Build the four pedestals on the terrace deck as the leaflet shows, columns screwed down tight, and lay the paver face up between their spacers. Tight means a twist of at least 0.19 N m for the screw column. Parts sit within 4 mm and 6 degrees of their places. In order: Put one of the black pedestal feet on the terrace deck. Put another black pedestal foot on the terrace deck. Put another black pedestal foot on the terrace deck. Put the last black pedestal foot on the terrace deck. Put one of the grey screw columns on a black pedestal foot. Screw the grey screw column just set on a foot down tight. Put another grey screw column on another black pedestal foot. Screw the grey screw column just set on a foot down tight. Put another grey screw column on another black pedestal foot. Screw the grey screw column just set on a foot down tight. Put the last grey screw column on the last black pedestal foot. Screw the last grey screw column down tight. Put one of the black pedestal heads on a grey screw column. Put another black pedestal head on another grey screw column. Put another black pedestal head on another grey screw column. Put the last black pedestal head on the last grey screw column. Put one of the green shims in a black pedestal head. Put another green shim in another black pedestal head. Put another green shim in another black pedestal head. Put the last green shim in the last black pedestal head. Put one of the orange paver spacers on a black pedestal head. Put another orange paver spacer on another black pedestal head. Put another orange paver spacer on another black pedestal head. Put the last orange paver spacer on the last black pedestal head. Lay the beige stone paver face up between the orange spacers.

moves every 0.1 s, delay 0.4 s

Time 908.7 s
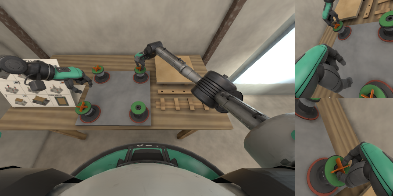C558 R486616391498600505432495573011t515529624i515565625m507544567r490541560l478541554e550562302 L423593329500600500429500430020t515478624i515428625m506457574r490460566l479461560e369526239 E500555

Rm499500501r500500501
R500498500t500502500
R501495500t500503500
R500488500499499500500
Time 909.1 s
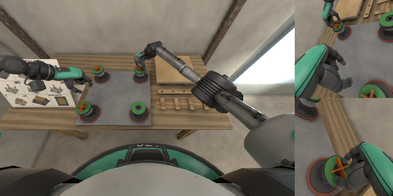C558 R486616392498600505432495573023t515519624i515572625m507543573r490540565l479539559e550562302 L423593329500600500429500430020t515478624i515428625m506457574r490460566l479461560e369526239 E500555

R500481500498499499500
R501476500498498499500
R505475499497498499500
R515480496e517493503
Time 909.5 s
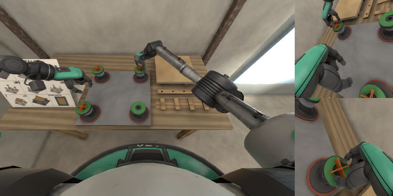C558 R487615391498600505432495573021t515521625i515572625m506543574r490540566l479539559e551562302 L423593329500600500429500430020t515478624i515428625m506457574r490460566l479461560e369526239 E500555

R526488492498499499500
R536496488
R540502486
R543504486
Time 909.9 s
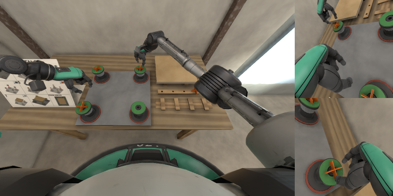C558 R488605391499600501430498572020t515522625i515572625m506543574r490540566l479539559e552558304 L423593329500600500429500430020t515478624i515428625m506457574r490460566l479461560e369526239 E500555

R545504486
R545505485
R544505485
R544505486
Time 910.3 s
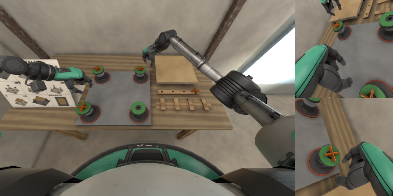C558 R503604386500600501430499571020t515522625i515572625m506543574r490540566l479539559e566561301 L423594329500600500429500430020t515478624i515428625m506457574r490460566l479461560e369526240 E500555

R544504486
R543504485
R542504485e531496479
R542503485
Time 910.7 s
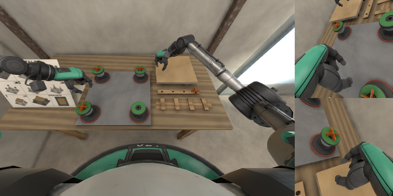C558 R522606380500600501430499571020t515522625i515572625m506543574r490540566l479539559e582565293 L423594329500600500429500430020t515478624i515428625m506457574r490460566l479461560e369526240 E500555

R543503485
R543502486
R542503487
R541503487
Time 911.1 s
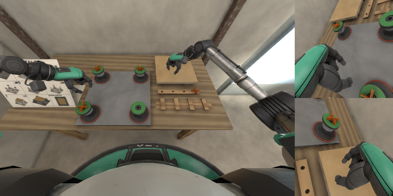C558 R540608373500600501430499571020t515522625i515572625m506543574r490540566l479539559e596565284 L423593329500600500429500430020t515478624i515428625m506457574r490460566l479461560e369526240 E500555

R542504487
R543504487
R543505487
R540507488
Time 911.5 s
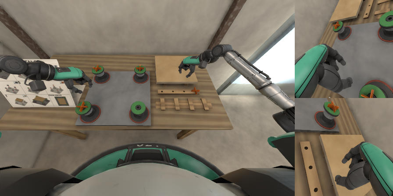C558 R558609367500600501430499571020t515522625i515572625m506543574r490540566l479539559e606562274 L423593329500600500429500430020t515478624i515428625m506457574r490460566l479461560e369526240 E500555

R534511489
R523521492
R513530495
R504534498
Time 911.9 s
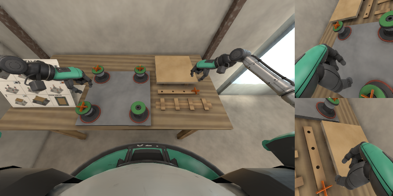C558 R577611361500600500430500571020t515522625i515572625m506543574r490540566l479539559e613559266 L423593329500600500429500430020t515478624i515428625m506457574r490460566l479461560e369526239 E500555

R500532500
R499526500
R500521500
R500514500
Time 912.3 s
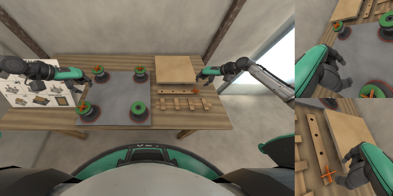C558 R585621358500600500430500571020t515522625i515572625m506543574r490540566l479539559e615559261 L423593329500600500429500430020t515478624i515428625m506457574r490460566l479461560e369526240 E500555

R500509499
hold
R500501500
hold
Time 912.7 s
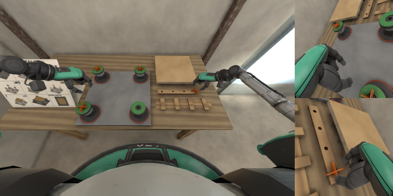C558 R585632358500600500430500571020t515522625i515572625m506543574r490540566l479539559e612564262 L423593329500600500429500430020t515478624i515428625m506457574r490460566l479461560e369526239 E500555

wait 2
R501500500
R501502500
R501506500e500499501
R501509499
R501510500
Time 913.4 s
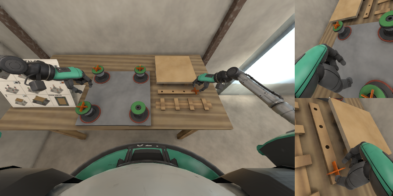C558 R585633358500600500430500571020t515522625i515572625m506543574r490540566l479539559e611565262 L423593329500600500429500430020t515478624i515428625m506457574r490460566l479461560e369526239 E500555

R500510500
R501507500
R501504499
hold
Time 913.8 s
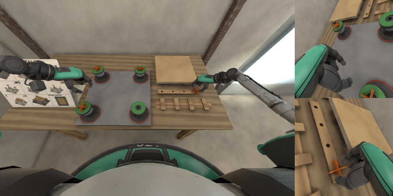C558 R586635358500600500430500571020t515522625i515572625m506543574r490540566l479539559e611565263 L423593329500600500429500430020t515478624i515428625m506457574r490460566l479461560e369526239 E500555

hold
hold
Rt500506500i500495500
hold
